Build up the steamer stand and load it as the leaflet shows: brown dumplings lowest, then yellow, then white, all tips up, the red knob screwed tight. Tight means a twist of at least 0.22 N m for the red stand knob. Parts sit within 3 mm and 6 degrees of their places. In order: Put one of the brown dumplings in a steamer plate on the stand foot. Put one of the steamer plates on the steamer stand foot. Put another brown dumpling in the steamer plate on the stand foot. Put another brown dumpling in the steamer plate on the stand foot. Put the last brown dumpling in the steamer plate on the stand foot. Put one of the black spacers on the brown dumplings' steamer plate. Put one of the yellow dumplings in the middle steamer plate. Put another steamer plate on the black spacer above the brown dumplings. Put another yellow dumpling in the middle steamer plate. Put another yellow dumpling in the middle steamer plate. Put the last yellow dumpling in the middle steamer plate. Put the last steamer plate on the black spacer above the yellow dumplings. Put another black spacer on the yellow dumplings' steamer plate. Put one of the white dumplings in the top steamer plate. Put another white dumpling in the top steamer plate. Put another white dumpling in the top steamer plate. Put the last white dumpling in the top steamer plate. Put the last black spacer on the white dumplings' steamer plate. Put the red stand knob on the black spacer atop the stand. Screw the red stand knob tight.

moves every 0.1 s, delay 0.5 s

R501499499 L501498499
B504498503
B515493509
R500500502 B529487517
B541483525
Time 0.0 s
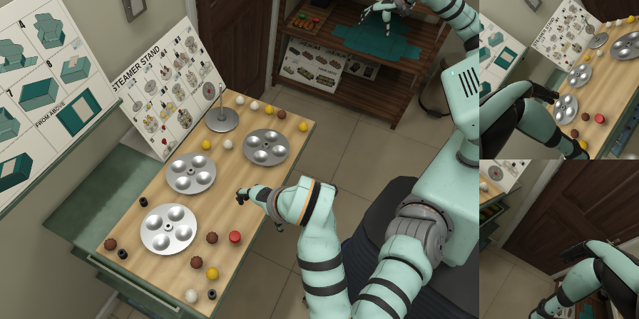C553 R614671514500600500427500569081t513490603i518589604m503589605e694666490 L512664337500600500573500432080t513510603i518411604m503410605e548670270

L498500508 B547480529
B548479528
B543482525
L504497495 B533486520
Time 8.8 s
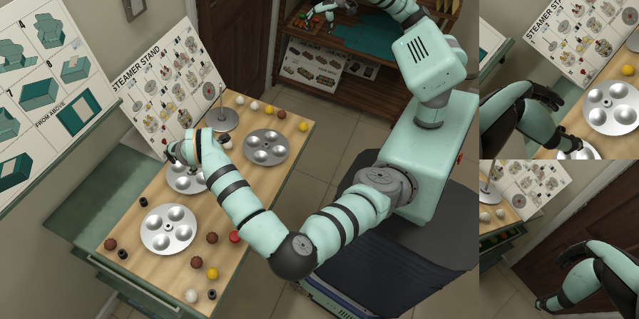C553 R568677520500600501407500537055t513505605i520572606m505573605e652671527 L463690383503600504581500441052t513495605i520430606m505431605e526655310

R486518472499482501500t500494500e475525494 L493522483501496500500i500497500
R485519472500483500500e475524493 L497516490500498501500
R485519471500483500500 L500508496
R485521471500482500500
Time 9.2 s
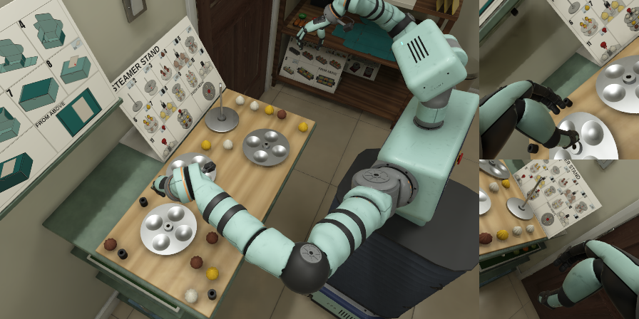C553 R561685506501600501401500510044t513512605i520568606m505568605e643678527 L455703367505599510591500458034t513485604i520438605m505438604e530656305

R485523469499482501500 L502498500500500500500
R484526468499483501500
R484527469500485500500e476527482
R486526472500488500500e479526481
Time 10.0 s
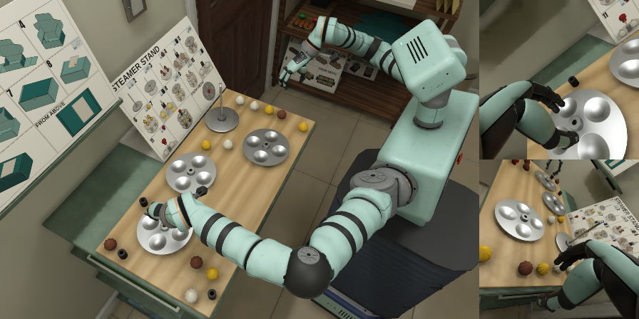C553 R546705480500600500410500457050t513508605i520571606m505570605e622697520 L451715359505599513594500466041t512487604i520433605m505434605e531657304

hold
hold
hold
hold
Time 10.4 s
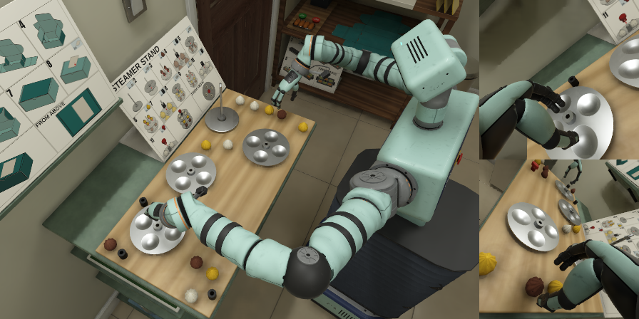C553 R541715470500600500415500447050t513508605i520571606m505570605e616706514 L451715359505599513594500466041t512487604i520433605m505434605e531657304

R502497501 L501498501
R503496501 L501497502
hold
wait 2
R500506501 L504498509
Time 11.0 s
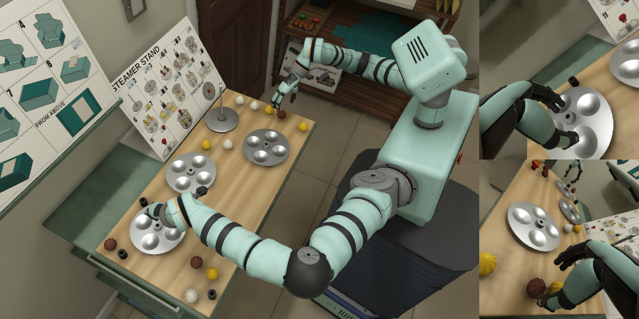C553 R540716470500600500415500447050t513508605i520571606m505570605e616707514 L451715359505599513594500466041t512487604i520433605m505434605e531657304

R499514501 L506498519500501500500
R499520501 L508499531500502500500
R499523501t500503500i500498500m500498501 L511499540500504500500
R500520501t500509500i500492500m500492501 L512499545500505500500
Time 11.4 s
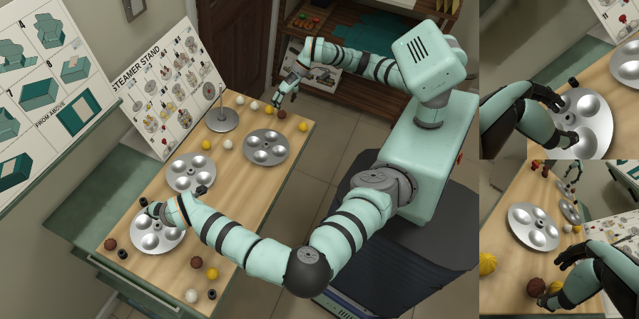C553 R541715470500600500415500447050t513508605i520571606m505570605e616706514 L451715359505599513594500466041t512487604i520433605m505434605e531657304

R501513501t500512500i500489500m500488500e502513494 L512499548500505500500
R502506500500500500500t500512500i500488500m500488500 L513499549501505500500
R502501500t500501499i500499499m500498499 L513499548501505500500e481505525
Rt500505499i500498499m500497499 L512499544500504500500e482504526
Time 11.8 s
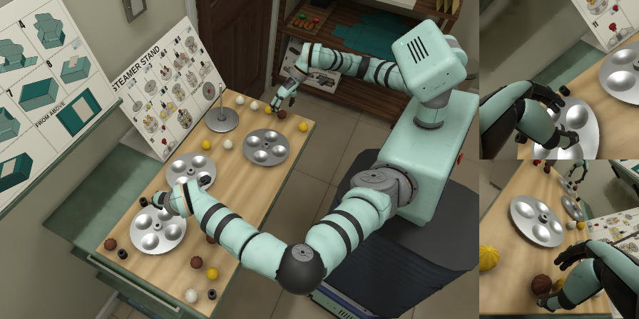C553 R540722471500600500415500447050t513508605i520571606m505570605e617710513 L454715369505599512593500463041t512487604i520433605m505434605e528658306

Rt501509498i500496499m500496498 L511499540500503501500e484506524
Rt501511498 L508499530e488507520
R501497500i499495499m500495498 L506498520501501500500
R501489502i499494499m500494499 L504498510
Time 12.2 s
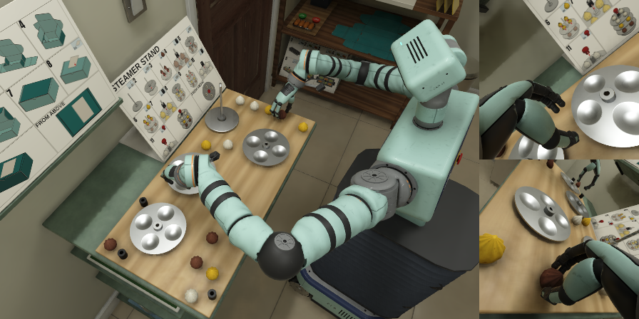C553 R540728471500600500415500447029t513518605i520560606m505560606e619715511 L458716390507599512590499456041t512487604i520433605m505434605e521662313

R499479506
R496472517500504500500t500510498
R493469528500508500500
R490471538500512500500
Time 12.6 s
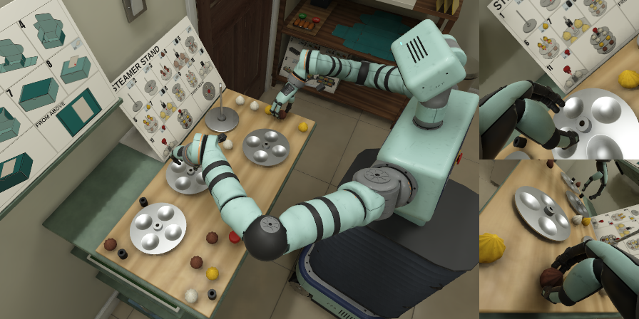C553 R540728471500600500415500447028t513520604i520560605m505560605e619715510 L462716406507599512588500453041t512487604i520433605m505434605e515663323

R488475544500514500500
R487479547500515500500e497485503
R487483548500515501500
R487488545500513501500
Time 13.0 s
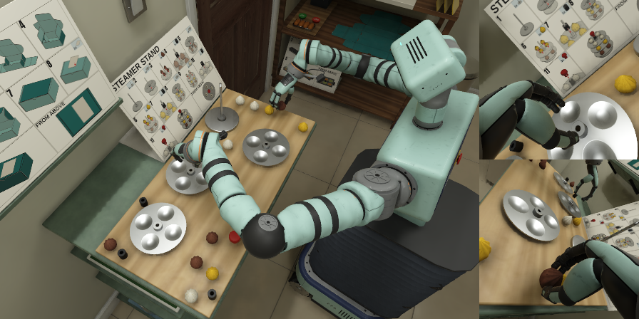C553 R538719476500600500413500451027t513519604i520559605m505559605e617710513 L463716408507599512588500453041t512487604i520433605m505434605e514664324

R488492541501511500500
R491494532501507500500
R495496522
R498498511
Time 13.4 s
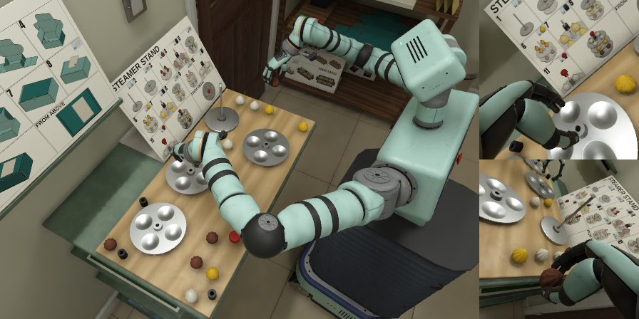C553 R532709496501600499405500470027t513519604i520559605m505559605e617700517 L462716408507599512588500453041t512487604i520433605m505434605e514664324

L502498500
hold
hold
hold
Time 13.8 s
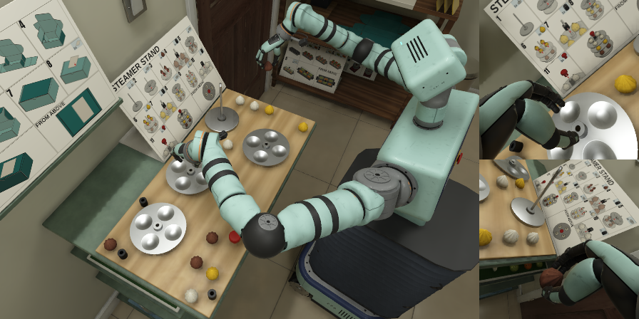C553 R527706512501600499401501483027t513519604i520559605m505559605e615696517 L462716408507599512588500453041t512487604i520433605m505434605e514664324

hold
hold
hold
hold
L501505500
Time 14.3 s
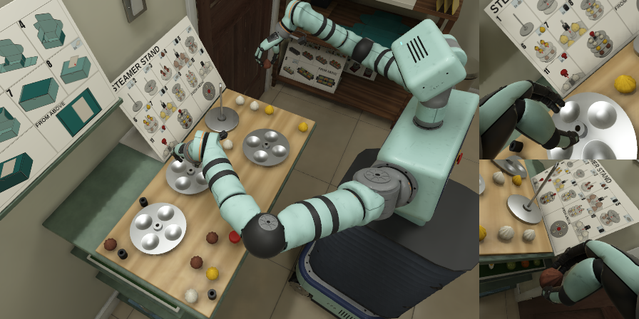C553 R527706514500600499401500483027t513519604i520559605m505559605e614695517 L463716408507599512588500453041t512487604i520433605m505434605e514664324

L501512499
L501517499
L500520499t500497500i500503500m500503500
L501517500t500491500i500508500m500509500
L502511500t500488500i500512500m500512500
L502504500t500488500i500512500m500512500
L501500500t500497500i500504500m500501500
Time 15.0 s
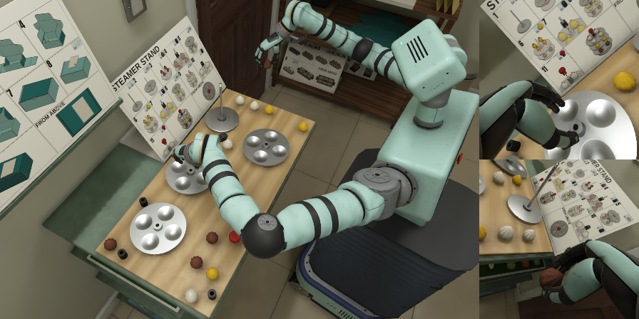C553 R527706514500600499401500483027t513519604i520559605m505559605e614695517 L463719408507599512588500453041t512487604i520433605m505434605e514665324

Lt501497499i499499500m500500499
Lt501491496i499501498m500503497
Lt502485495i499505498m500506497
Lt502487496i499506498
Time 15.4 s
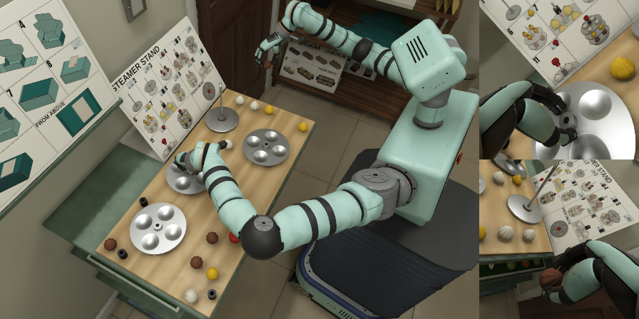C553 R527706514500600499401500483027t513519604i520559605m505559605e614695517 L462726407507599512588500453027t512481604i520440605m505441606e513668325

Lt501487497i499509498m500508498
L502496500
L502487501t501487496
L502475502t501486496
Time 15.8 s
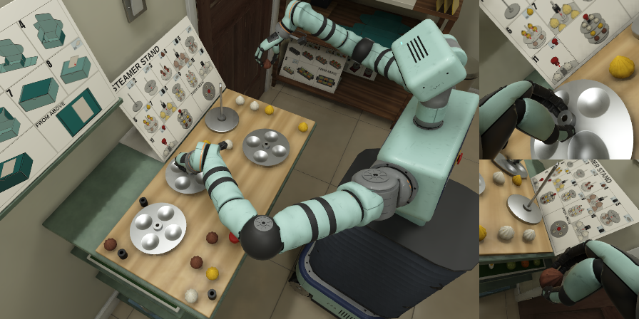C553 R527706514500600500401500483027t513519604i520559605m505559605e614695517 L462727407507599512588500453020t513477604i520443605m505444605e513668325

L504463507
L507454514
L510451521
Rt502510498 L512453526500499500500
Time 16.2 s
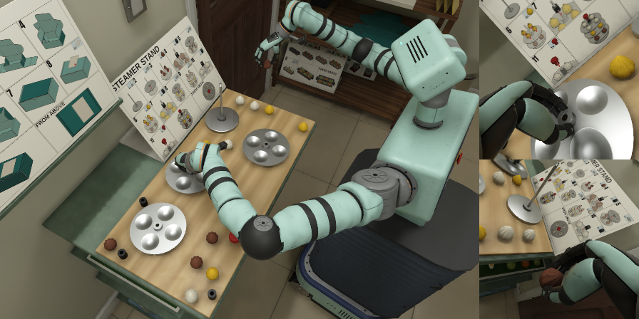C553 R527706514500600500401500483027t513519604i520559605m505559605e614695517 L462727407507599512588500453018t513475604i520444605m506446605e513668325

L513456532
L515459535
L516462538
L517466540
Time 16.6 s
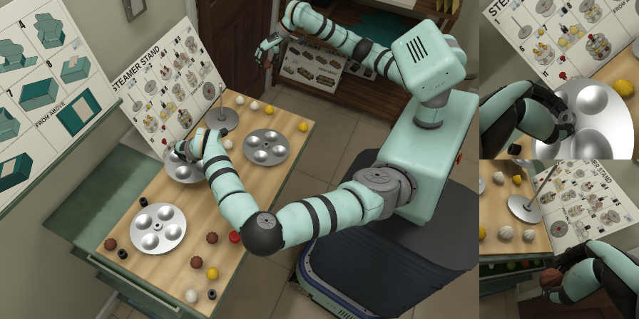C553 R527706514500600500401500483027t513519604i520559605m505559605e614695517 L463712411507599513588500453017t513476604i520445605m506446605e513663326

L519470543500499501500
L519473544e501484545
L519476546
L520481546
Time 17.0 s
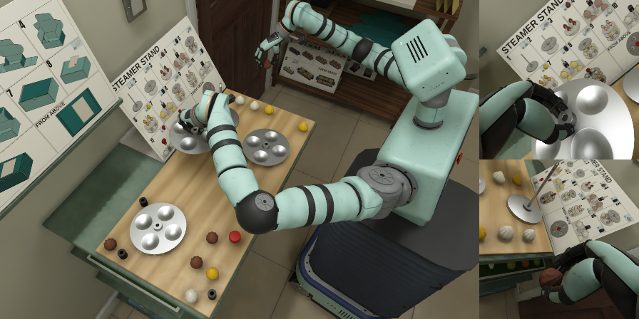C553 R527706514500600500401500483027t514519604i520559605m505558605e614695517 L469694424507599512588500453017t513475604i520445605m506446605e510658336

L519490544
L517498540
Rt499510498 L511506527
R501498498 L506511513
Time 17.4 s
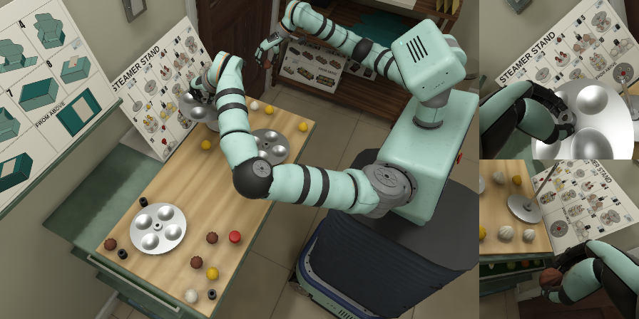C553 R527706514500600500401500483027t514519604i520559605m505558605e614695517 L476681443506599512589500454017t513475604i520445605m506446605e509652354

L503508503
hold
hold
hold
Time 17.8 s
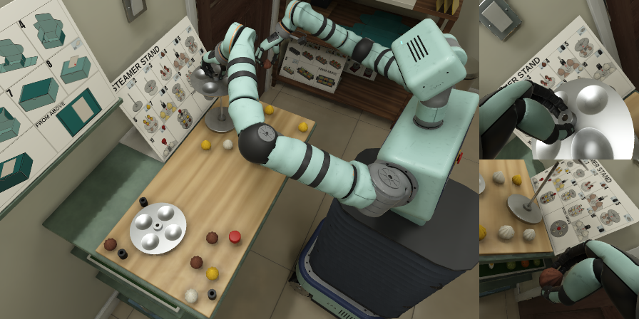C553 R527706514500600499401500483027t514519604i520559605m505558605e614695517 L484676463506599512589500454017t513475604i520445605m506446605e512648373

hold
hold
L500498498
L500498497
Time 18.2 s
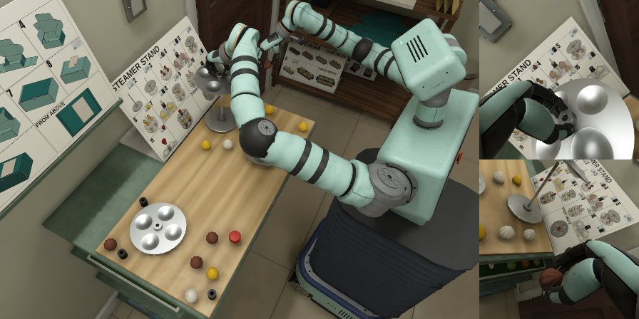C553 R527706514500600499401500483027t513519604i520559605m505559605e614695517 L485680466506599512589500454017t513475604i520445605m506446605e512650376

hold
hold
hold
L502500499
L502502498499500500500
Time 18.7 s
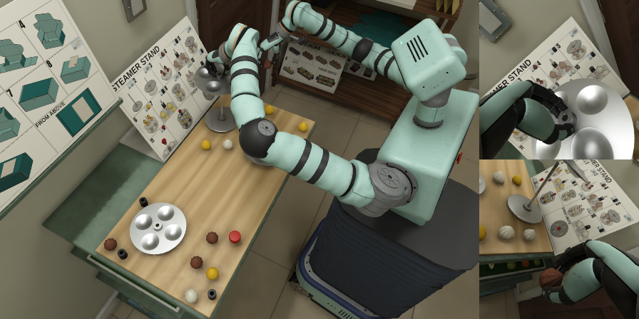C553 R527706514500600499401500483027t512519604i520559605m505559605e614695517 L485680466506599512589500454017t513475604i520445605m506446605e512650376

L502503498498500500500
L503503498
L502503498
L501503498
L501503499
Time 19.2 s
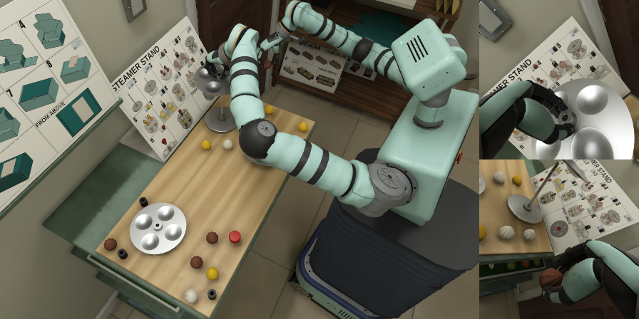C553 R527706514500600499401500483027t512519604i520559605m505559605e614695517 L485680466506599512589500454017t513475604i520445605m506446605e512650376

L501504499
Rt502510498 L501504499
L501503499
L501502499
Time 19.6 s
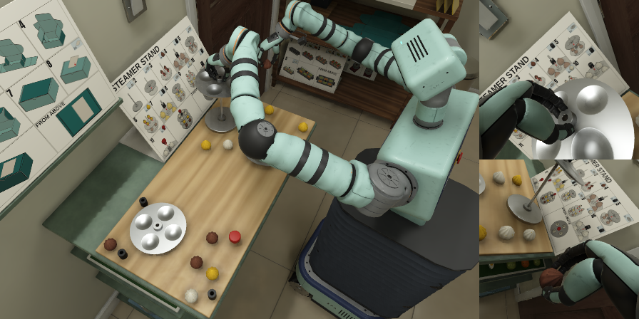C553 R527706514500600499401500483027t512519604i520559605m505559605e614695517 L485683466506599511589500454017t513475604i520445605m506446605e512651376

L501502499
L502503499
L501504499
L501501499
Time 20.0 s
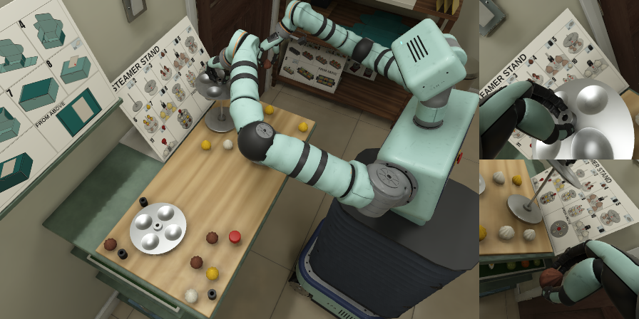C553 R527706514500600499401500483027t513519604i520559605m505559605e614695517 L485685466506599511589500454017t513475604i520445605m506446605e512652375

hold
hold
hold
Rt500510498 L501498499
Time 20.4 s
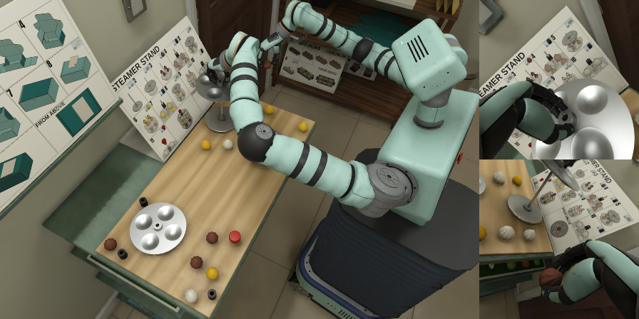C553 R527706514500600499401500483027t514519604i520559605m505558605e614695517 L486687465506599511589500454017t512475604i520445605m506446605e511653375

L501499499
L501505499
L501513499500501500500
L500521499502502499500
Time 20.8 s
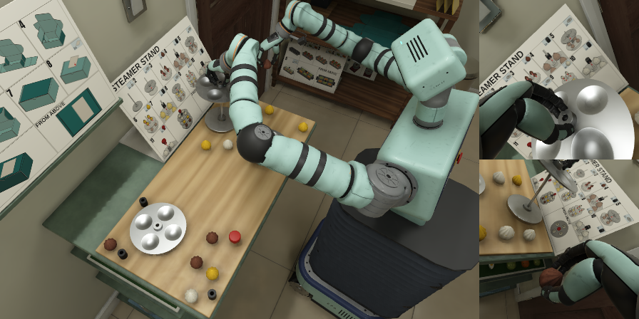C553 R527706514500600499401500483027t514519604i520559605m505558605e614695517 L486688465506599511589500454017t512475604i520445605m506446605e511653375

L500526498504503498500
L500529498506505497500
L500531498507505496500
L501532498504504498500
L501531499501504499500
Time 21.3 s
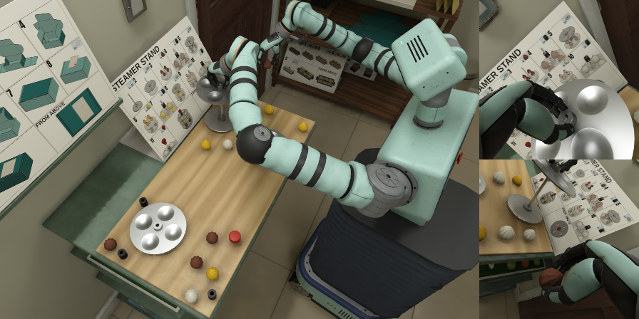C553 R527706514500600499401500483027t513519604i520559605m505558605e614695517 L486691465506599510589499454017t512475604i520445605m506446605e511655375

L501528500
L502525500e499512503
L502519499
L501512499
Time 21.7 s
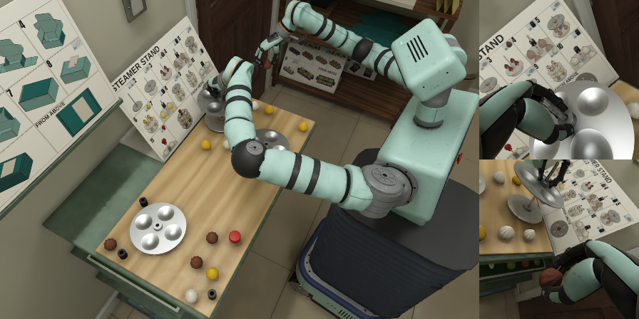C553 R527706514500600499401500483027t513519604i520559605m505558605e614695517 L485704465511598518586499448017t512475604i520445605m506446605e508664370

hold
hold
L502498500
hold
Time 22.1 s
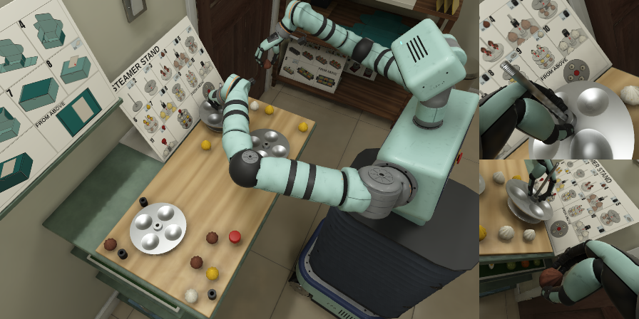C553 R527706514500600499401500483027t513519604i520559605m505558605e614695517 L485718465513598518584499445017t512475604i520445605m506446605e507670369

Rt499512498i500494499m500494498 L501498499
Rt500516496i499492498m500492497 L501498499
R500498498t500517496 L501499500500499501500t501489497i500505499m499505498
R494499492t501518495i499490498m499490497 Lt500496499i500502499m500502499
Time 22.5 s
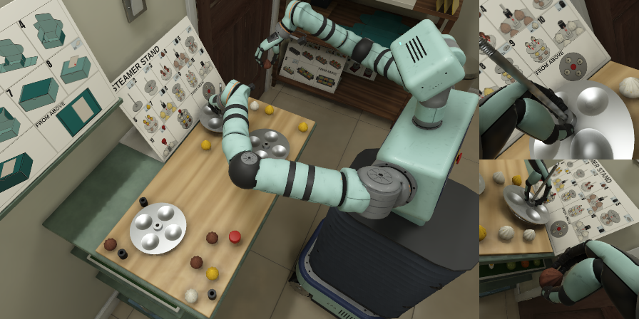C553 R527706514500600499401500483027t513519604i520559605m505558605e614695517 L485721465513598518584499445017t512475604i520445605m506446605e506672369

R487500485i499491498 Lt500501500i500499500m500499500
R479503477 L501499499t500501500m501498500
R472506469m500491497 Lt500502500i500498500m500498500
R468508464 Lt500502500i500497500m500497500
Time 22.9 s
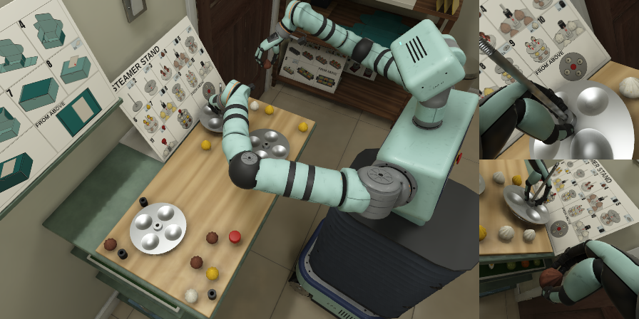C553 R527706514500600499401500483027t512519604i520559605m506558605e614695517 L485722465513598518584499445017t512475604i520445605m506446605e506672369

R467510462501501501500 L501497498t501506500i500494500m500494500
R466510462 L501493491t501509500i500492500m500491500
R466510463 L501489481t501503500i500499500m500497500
R469508465 L500489467t500506500i500496500m500495500
